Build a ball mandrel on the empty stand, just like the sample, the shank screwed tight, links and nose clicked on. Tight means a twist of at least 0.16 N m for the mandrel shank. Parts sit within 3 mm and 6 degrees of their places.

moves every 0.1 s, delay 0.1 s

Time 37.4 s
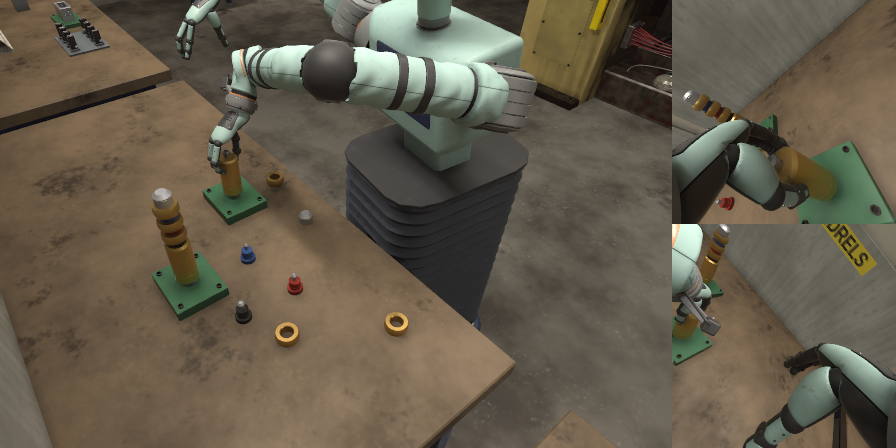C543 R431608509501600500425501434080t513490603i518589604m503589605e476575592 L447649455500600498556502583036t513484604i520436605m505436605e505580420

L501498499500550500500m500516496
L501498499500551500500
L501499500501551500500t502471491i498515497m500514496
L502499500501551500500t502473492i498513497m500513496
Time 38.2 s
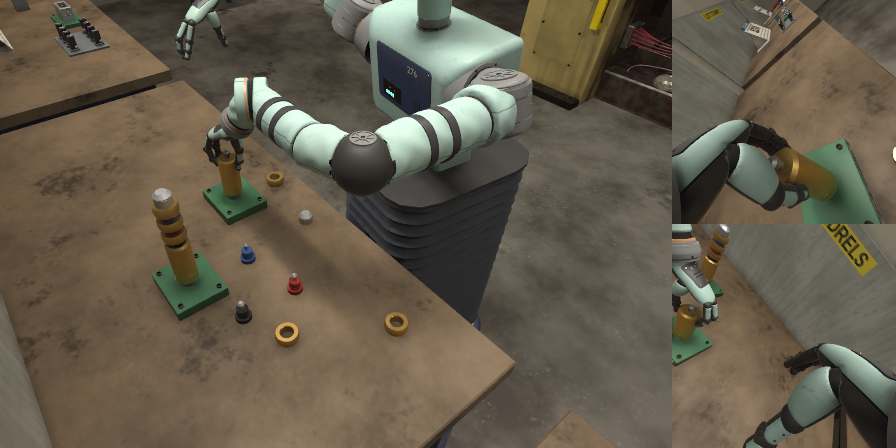C543 R431608509501600500425501434080t513490603i518589604m503589605e476575593 L448648455499600499585500447035t513484604i521437605m505436605e516599388

L501498500501551500500t501479495
L501498500501550500500t501477494i499512498m500511497
L501498501501545500500
L502498501501537500500t501476494
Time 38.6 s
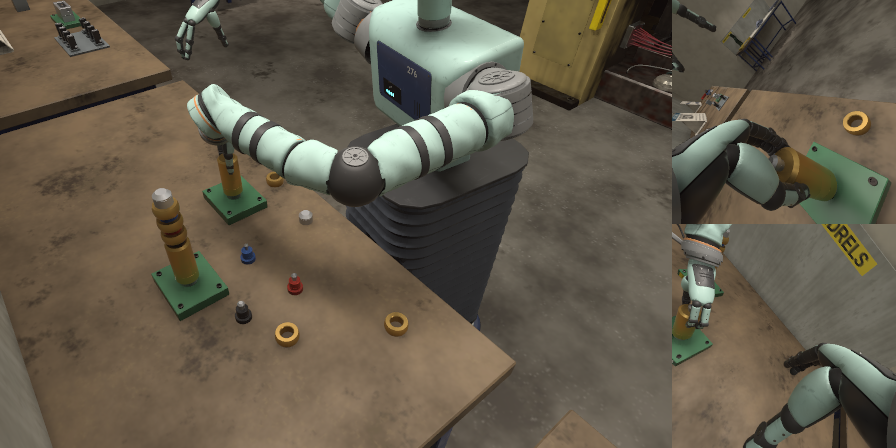C543 R431608509501600501425501434080t513490603i518589604m503589605e476575593 L448648455499600501526501403036t514484604i521436605m505436605e514608392

L502498501500522500500
hold
hold
L502498500t500482496i498508498m500507498
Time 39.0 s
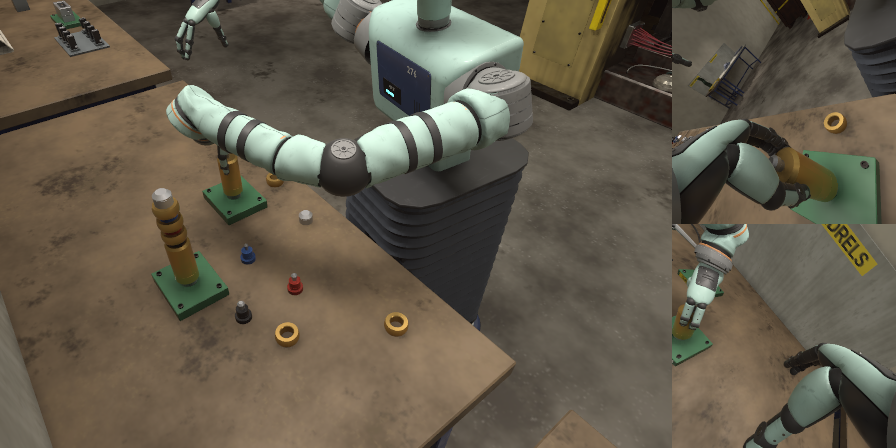C543 R431608509501600501425501434080t513490603i518589604m503589605e476575593 L448648455499600502499502400035t514485605i521437606m505437605e510609400

Lt500494499i499503499m500503499
L502498500500498500500t500501500i500499500m500499500
L502498500500496500500t500501500m500499500
L502498499500487500500t500501500i500498500m500498500
L502498499500477500500t501501500i500497500m500498500
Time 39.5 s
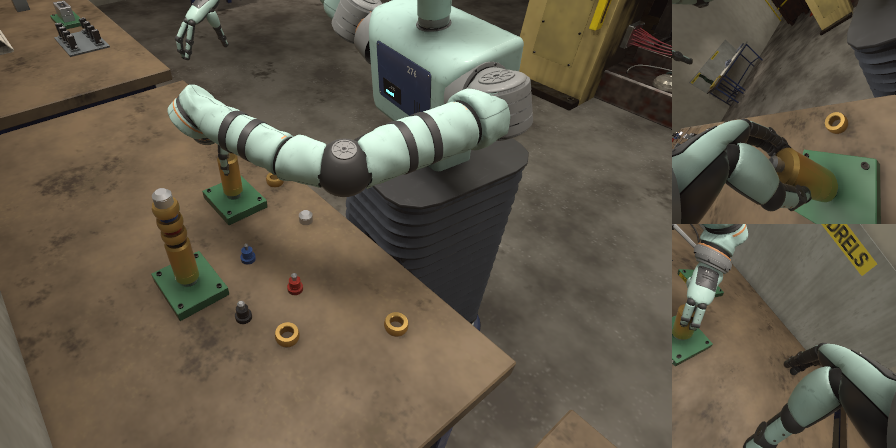C543 R431608509501600500425501434080t513490603i518589604m503589605e476575593 L448648455499600501502501400039t513487605i521436605m505436605e510609399

L502499499500464500500t501505500i500494500m500494500
L502499499500454500500t500506500i500494500m500493500
L502498500500450501500t499504500i500496500m500495500
L502498500500450501500i499499500m500499500
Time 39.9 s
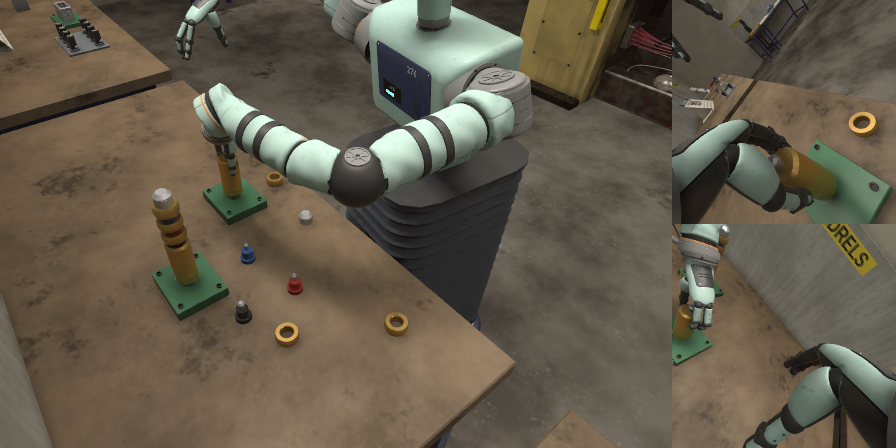C543 R431608509501600500425501434080t513490603i518589604m503589605e476575593 L448649455499600500551500414048t514491605i521431606m505431605e515606390

L502498500501450500500t499500500
L501498501501449500500
L501498500500449501500
L501498500499449501500
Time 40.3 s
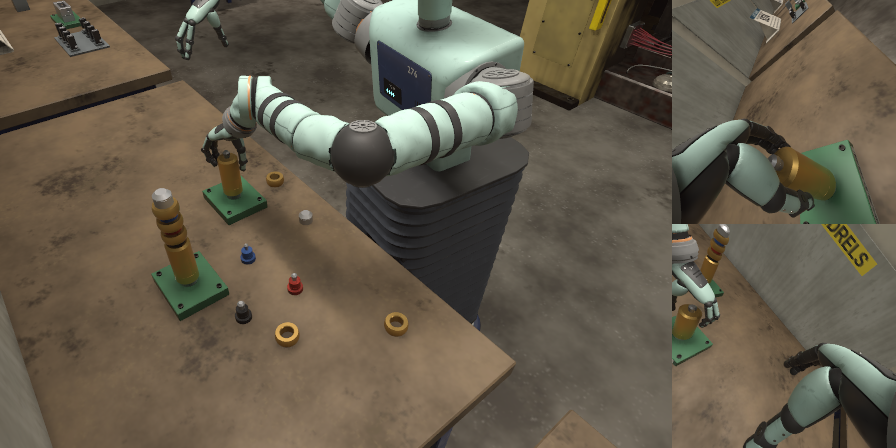C543 R431608509501600500425501434080t513490603i518589604m503589605e476575593 L448649455500600500597500474051t513493605i520429605m505429605e515594390

L501498500499449500500
L501498500499449500500
L502498500499449500500
L502498500499450500500
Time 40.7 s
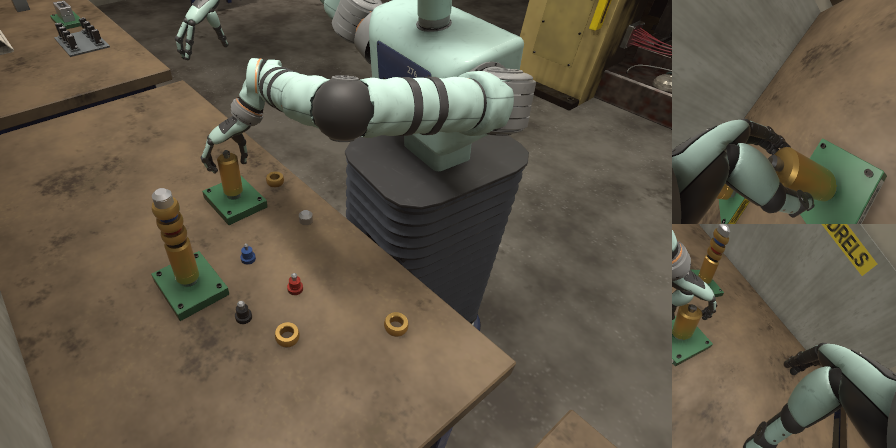C543 R431608509501600501425501434080t513490603i518589604m503589605e476575592 L447649455499600500587501549051t513493605i520429605m505429605e508584405

L502497500499455500500
L502497500499463500500
L502498500499478499500
hold
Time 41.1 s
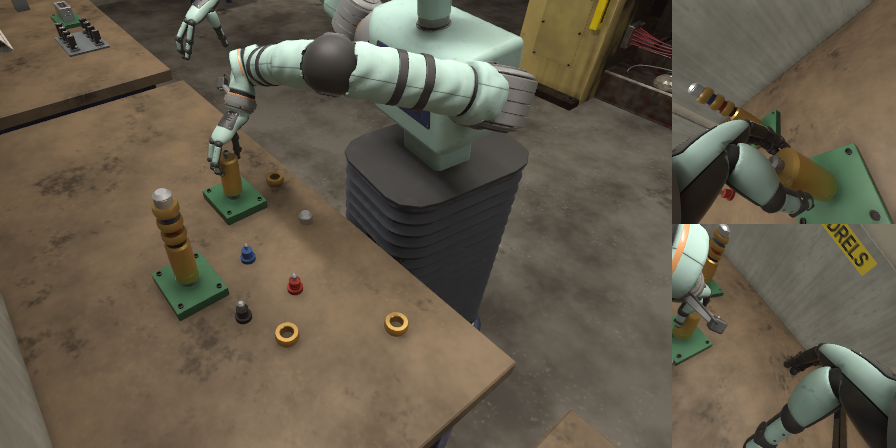C543 R431608509501600500425501434080t513490603i518589604m503589605e476575592 L447648455499600499538501593051t513493605i520429605m505429605e505578424

hold
hold
Lt500498500i500502500m500503500
L501498500500501500500t500492500i500508500m500508500
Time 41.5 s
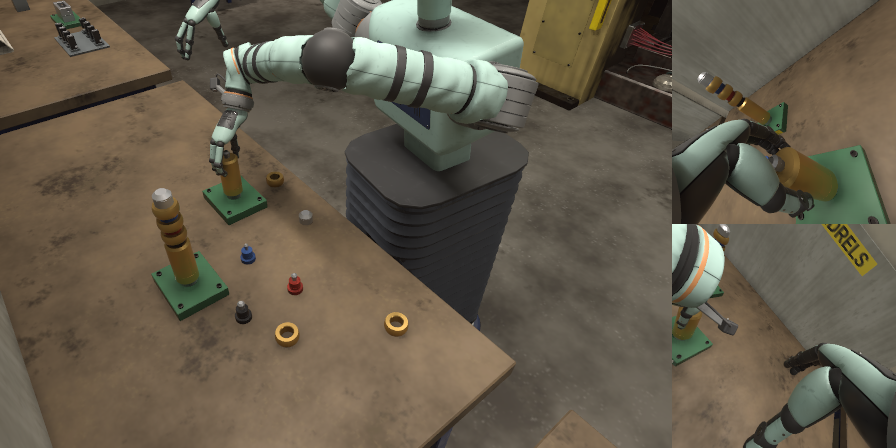C543 R431608509501600501425501434080t513490603i518589604m503589605e476575592 L447648455500600498532501595051t513493605i520429605m505429605e504578427

L501498500500502500500t500489500i500511500m500511500
L502498500500504500500t500498500i500501500m500501500
L502499500500512500500t501490498i500504499m500504499
L502499500500523500500t501479495i499509498m500509497
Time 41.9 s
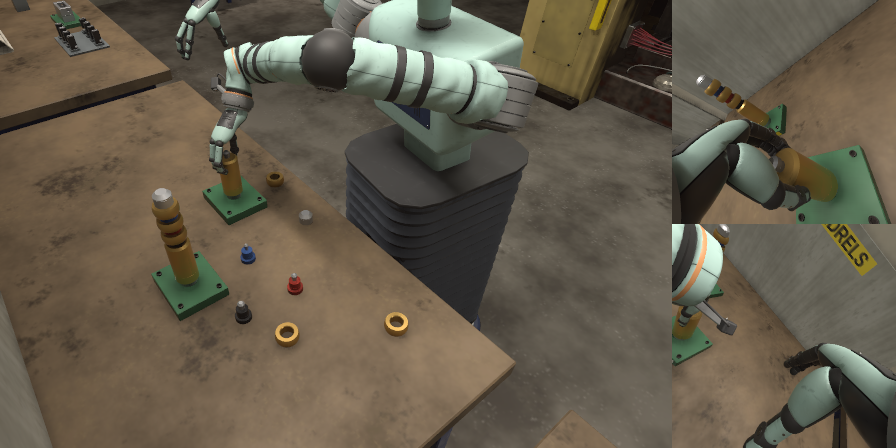C543 R431608509501600500425501434080t513490603i518589604m503589605e476575592 L447648455501600498534502594038t513487605i520436606m505436606e504578426

L502498499501536500500t502471491i499515497m500514495
L501498499501546500500
L501498499501550501500t502471491i498517496m500517495
L501498499501550501500
